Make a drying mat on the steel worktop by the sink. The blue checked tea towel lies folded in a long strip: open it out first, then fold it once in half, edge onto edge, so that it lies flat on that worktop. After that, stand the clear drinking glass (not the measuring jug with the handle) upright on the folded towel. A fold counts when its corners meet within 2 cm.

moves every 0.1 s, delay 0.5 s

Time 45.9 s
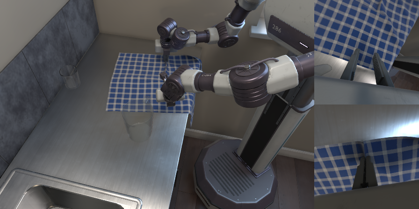C550 R510721509500599516600500503002e581670500 L510709432494584554599500511036e562617365

hold
hold
hold
hold
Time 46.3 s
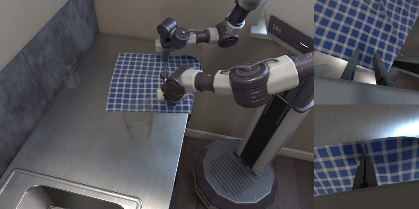C550 R510721509500599516600500503002e581670500 L510709432494584554599500511036e562617364

hold
hold
hold
hold
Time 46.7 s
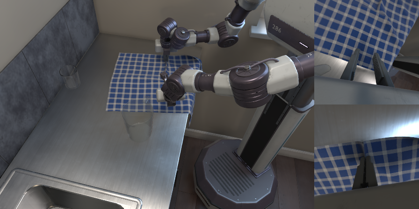C550 R510721509500599516600500503002e581670500 L510709432494584554599500511036e562617364

hold
hold
hold
hold
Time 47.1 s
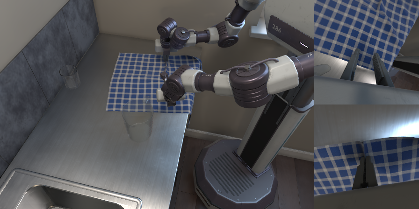C550 R510721509500599516600500503002e581670500 L510709432494584554599500511036e562617364

hold
hold
L502506500
L503513501
